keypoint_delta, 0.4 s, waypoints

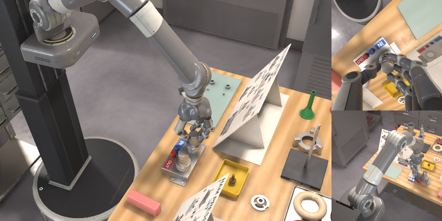R 59 1085 971, 0 100 2, 92 0 39, 32, tips 0 -27 177, 30 11 176, 0 28 178, -30 12 175. Camera 1206, -3 70 71, 100 4 0

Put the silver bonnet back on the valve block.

R500501505515500533485501458t500517494i500499499m500481496r500499499
